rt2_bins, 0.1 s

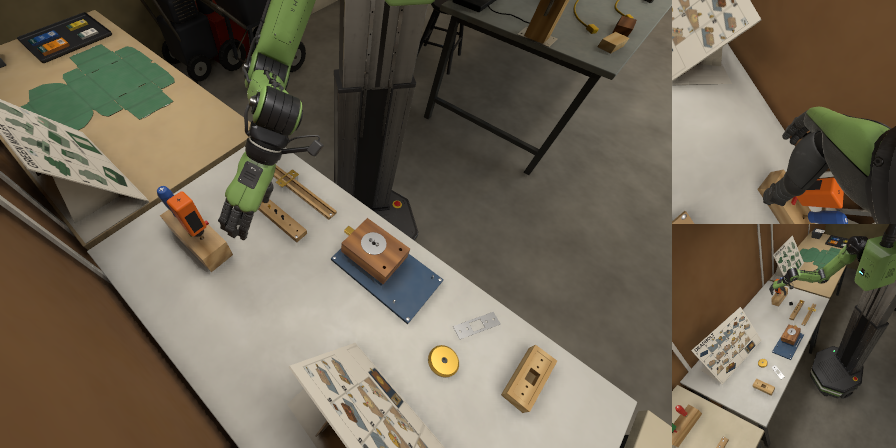R 490 -382 230, -14 -18 -97, 85 -53 -2, 80, tips 15 -1 125, 21 94 125, 4 94 125, -13 95 122. Base. Camera 901 -270 806, -54 8 -84, 13 99 1

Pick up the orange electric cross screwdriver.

0 126 113 128 126 129 116 43 128 128 128 128 128 128 128 128 128 128 128 128 128 128 128
